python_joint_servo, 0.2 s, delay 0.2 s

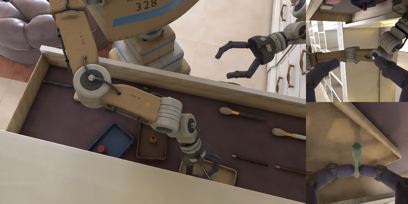R joints 89 19 -94 65 -49 -23 47, 650 -165 37, 62 12 -78, 7 98 21, 5, tips 0 -12 129, 0 10 130. L joints 73 36 -61 90 -46 41 -33, 418 25 225, -17 -97 -17, 98 -17 0, 54, tips 0 36 146, 0 -35 146. Torso joints 384. Camera 661 -373 906, -34 20 -92, 52 85 0
right.servo_j([1.551, 0.325, -1.649, 1.130, -0.847, -0.396, 0.814])
right.gripper.move(0.005)
right.move_thumb(0.000, -0.012, 0.129)
right.move_index(0.000, 0.010, 0.130)
left.servo_j([1.271, 0.625, -1.070, 1.563, -0.796, 0.712, -0.571])
left.gripper.move(0.054)
left.move_thumb(0.000, 0.036, 0.146)
left.move_index(0.000, -0.035, 0.146)
torso.move(0.384)

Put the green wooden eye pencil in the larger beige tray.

right.servo_j([1.533, 0.328, -1.667, 1.101, -0.796, -0.363, 0.752])
right.gripper.move(0.000)
right.move_thumb(0.000, -0.010, 0.129)
right.move_index(0.000, 0.007, 0.128)
left.servo_j([1.271, 0.625, -1.070, 1.561, -0.796, 0.713, -0.572])
